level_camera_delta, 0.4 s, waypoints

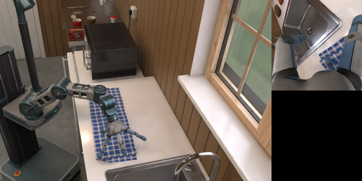R -10 1153 977, 36 74 -57, -8 63 77, 99, tips 0 -59 157, 124 0 138, 0 59 157, -124 0 138. Camera 1250, 3 61 79, 100 -5 0

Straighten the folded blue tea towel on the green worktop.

R384519522501500500501t500500500i500500500m500500500r500500500
